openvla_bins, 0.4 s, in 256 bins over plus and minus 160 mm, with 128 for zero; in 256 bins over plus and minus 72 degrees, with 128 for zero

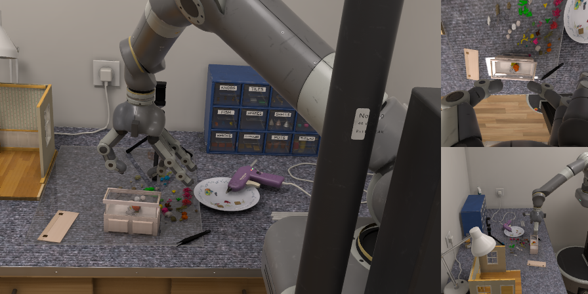R -191 55 1275, -12 88 46, 99 12 3, 46, tips 0 -34 161, 30 124 157, 0 35 166, -30 121 160. Camera 767, 8 -90 -43

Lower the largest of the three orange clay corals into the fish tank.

158 100 82 145 123 142 217 128 96 135 128 128 128 128 155 130 128 128 128
